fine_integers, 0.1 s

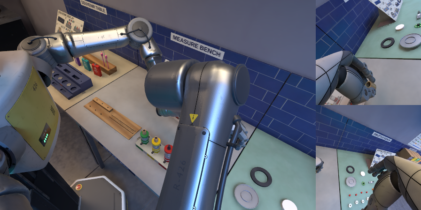R 600 -207 499, 0 0 -100, 100 0 0, 104, tips 9 -10 133, 25 112 135, 7 113 135, -11 113 131. L 712 25 156, 3 -1 -100, -100 7 -3, 11, tips 16 -35 133, 26 -61 135, 6 -64 135, -11 -46 60. Base. Camera 429 -441 892, 12 69 -72, 99 -16 1
60046,-20704,49916,-22187,-22201,10,10370,877,-993,13308,2488,11226,13491,651,11268,13534,-1137,11309,13134,71216,2489,15635,-21365,22846,-435,1069,1612,-3540,13349,2617,-6062,13536,635,-6397,13494,-1074,-4622,6007,0,0,0

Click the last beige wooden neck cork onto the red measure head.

60068,-20702,49934,-22205,-22216,19,10370,878,-985,13311,2491,11221,13493,655,11266,13535,-1140,11305,13136,66012,1817,17410,-19561,24563,-454,10,1713,-5456,12669,2394,-5020,13153,591,-5479,13080,-1071,-4602,6031,10,6,-1
